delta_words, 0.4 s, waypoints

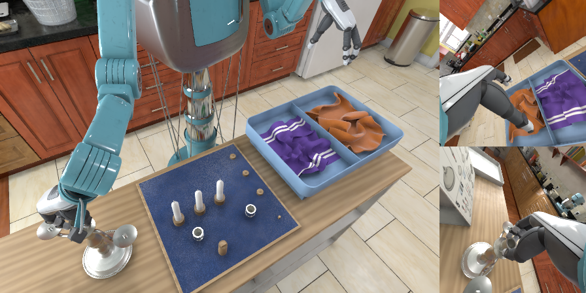R -298 503 218, 0 100 -1, -99 0 15, 24, tips 14 27 124, 25 65 125, 6 67 126. L 317 341 658, 0 100 0, -69 0 72, 96, tips 15 12 123, 21 -106 124, 4 -106 125. Base. Camera 713, 1 75 66, 100 -2 0

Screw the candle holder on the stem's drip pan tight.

R away 2 ccw 54 open 15t501492500i499508500m500506500 L away 1 B500500500
